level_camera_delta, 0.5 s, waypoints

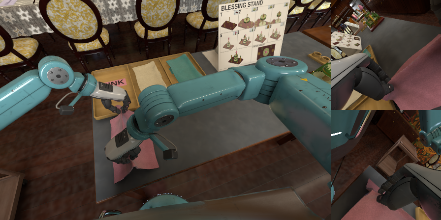R -110 421 120, 0 100 0, -96 0 -29, 0, tips 16 36 124, 22 50 125, 4 51 124. L -163 422 292, 0 100 0, -95 0 -32, 0, tips 15 -39 123, 18 -55 125, 4 -51 123. Base. Head -8 55. Camera 509, 0 82 57, 100 0 0

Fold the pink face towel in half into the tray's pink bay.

R473442528499501504500t502526489i497481491m500492497 L470440527501500501500t502479491i502516493m501507497
